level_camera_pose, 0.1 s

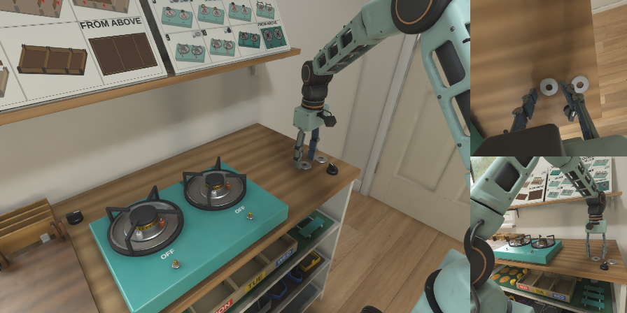R 220 478 740, 0 100 0, 77 0 64, 60. Base. Camera 1291, -1 53 85, 100 2 0
R555620435500600500577500564060 B500500500

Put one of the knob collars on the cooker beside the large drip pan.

R555621435
